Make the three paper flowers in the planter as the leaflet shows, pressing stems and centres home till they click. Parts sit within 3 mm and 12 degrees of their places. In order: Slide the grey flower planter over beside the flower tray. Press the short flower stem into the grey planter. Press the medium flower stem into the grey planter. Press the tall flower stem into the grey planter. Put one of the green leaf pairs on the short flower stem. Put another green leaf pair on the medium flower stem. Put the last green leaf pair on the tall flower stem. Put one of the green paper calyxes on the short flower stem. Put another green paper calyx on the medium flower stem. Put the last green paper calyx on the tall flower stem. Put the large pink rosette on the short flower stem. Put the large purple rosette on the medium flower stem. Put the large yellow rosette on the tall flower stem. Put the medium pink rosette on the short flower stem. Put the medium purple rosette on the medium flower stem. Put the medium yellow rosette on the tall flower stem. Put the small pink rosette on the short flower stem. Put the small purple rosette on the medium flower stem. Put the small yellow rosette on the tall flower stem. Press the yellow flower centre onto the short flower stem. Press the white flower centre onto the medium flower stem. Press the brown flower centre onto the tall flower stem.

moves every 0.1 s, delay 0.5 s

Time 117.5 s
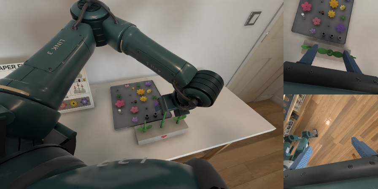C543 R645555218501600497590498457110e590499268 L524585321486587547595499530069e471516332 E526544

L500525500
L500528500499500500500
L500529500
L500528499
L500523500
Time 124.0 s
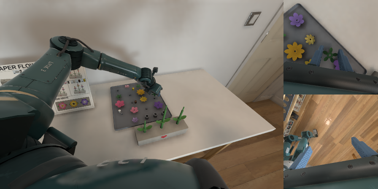C543 R645555218501600497590498457110e590499268 L522619377534587536574500432039e441538337 E526544

L489479450500528500500e475494488
L488480450499528500500e478496489
L487482449499528500500e479498489
L486484449499527500500e483501490
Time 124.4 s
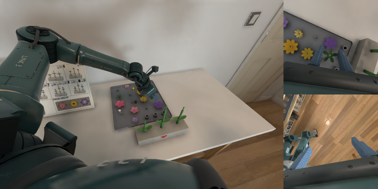C543 R645555218500600497590498457110e590499268 L519607358545587520542499409039e427530333 E526544

L487489451499524501500e486500492
L488495456499520501500
L492504470499513500500
L496509485
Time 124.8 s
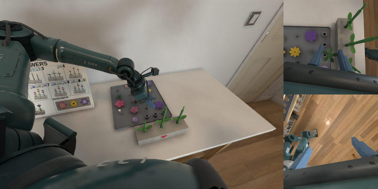C543 R645555218501600497590498457110e590499268 L514598336549587501501500400039e417527328 E526544

L498508494500501500500
hold
hold
hold
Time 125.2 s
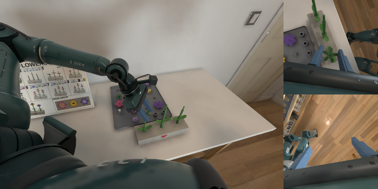C543 R645554218501600497590498457110e590498268 L509593316546587484469499405039e410526324 E526544

L500501501
L500502500
L500503500
L500505500
L500506500
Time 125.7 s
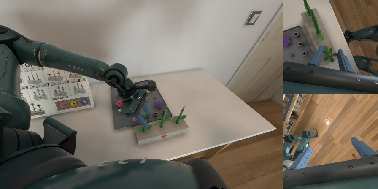C543 R645554218501600497590498457110e590498268 L508596314546587483467499406039e410528324 E526544

L500506500
L500505500
L500505500
L500505500
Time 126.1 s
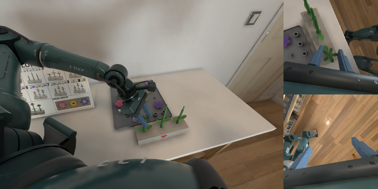C543 R645554218501600497590498457110e590498268 L508597314546587483467500406039e410528324 E526544

L500506500
L500506500
L500506500
L500505500
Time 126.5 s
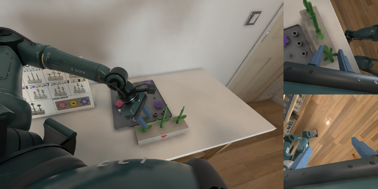C543 R645554218501600497590498457110e590498268 L508599314546587483467499406039e410529324 E526544

L500504500
hold
hold
hold
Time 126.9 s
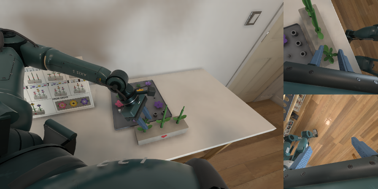C543 R645554218501600497590498457110e590498268 L508602314546587483467499406039e411530325 E526544

L500500500500500500514
L500500500500500500512
hold
hold
L496496503
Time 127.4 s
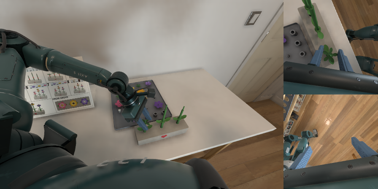C543 R645554218501600497590498457110e590498268 L508603314546587483467499406039e411530325 E526544

L488487510500499500500
L479482522500494500500e474497481
L471487538500484500500
L467496548500475500500
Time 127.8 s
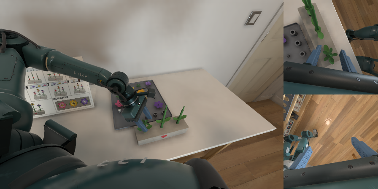C543 R645554218501600497590498457110e590498268 L508603314546587483467499406051e411530325 E526544

L466505553500472501500
L468510555500472501500
L470514555500471500500
L471517555500471500500
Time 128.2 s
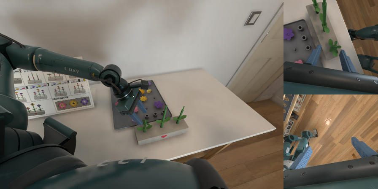C543 R645554218501600497590498457110e590499268 L502598321547587487474500404051e405530321 E526544

L471519554500472501500
L472521554501472501500
L473524552501471500500
L474526548501473500500
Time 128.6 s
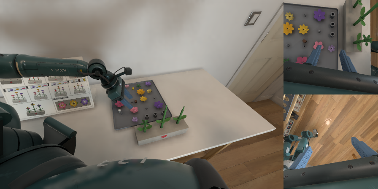C543 R645555218500600497590498457110e590498268 L487601344548587507515499401051e394534310 E526544

L477526542501477500500
L483525533501483500500
L492522519500491500500
L498515507
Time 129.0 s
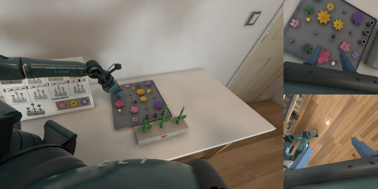C543 R645555218501600497590498457110e590499268 L473609368541587526556499417051e393536310 E526544

L500506502
L500501500
hold
hold
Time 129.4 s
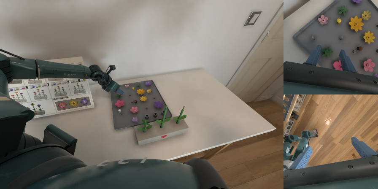C543 R645555218501600497590498457110e590498268 L464621384531587537578499438051e398538315 E526544

L501506500
L501511500501500500500
L501513500
L500512499
L500510500
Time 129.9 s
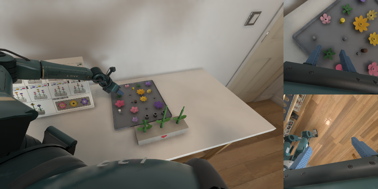C543 R645555218501600497590498457110e590499268 L464623385531587538579499438051e400539317 E526544

L500508500500499501500
L500505500
L500503500500500500500
hold
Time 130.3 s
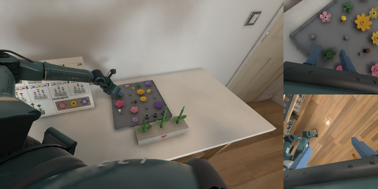C543 R645555218501600497590498457110e590498268 L464627385531587538579499438051e401540318 E526544

hold
hold
L500500500500500500484
hold
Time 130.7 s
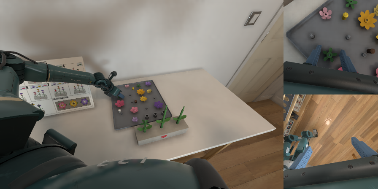C543 R645555218501600497590498457110e590498268 L464631385530587539579500439051e402541319 E526544

hold
hold
L500498500
L500495500
L500491500
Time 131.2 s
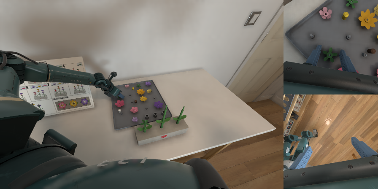C543 R645555218501600497590498457110e590498268 L464631385530587539579500439046e402541319 E526544

L500488500
L500488500
L500489500
L500493500
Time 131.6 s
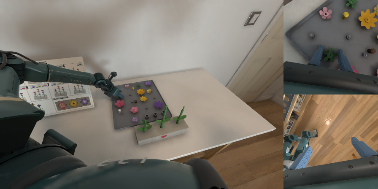C543 R645555218501600497590498457110e590498268 L464631385530587539579500439039e402541319 E526544

L500497500
hold
hold
L508490495500498500500
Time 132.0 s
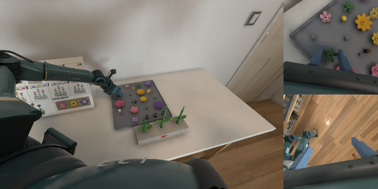C543 R645555218501600497590498457110e590499268 L464626385530587539579500439039e401540318 E526544

L517479489500495500500
L528473481500489500500
L536473475500484500500
L540474473500481500500
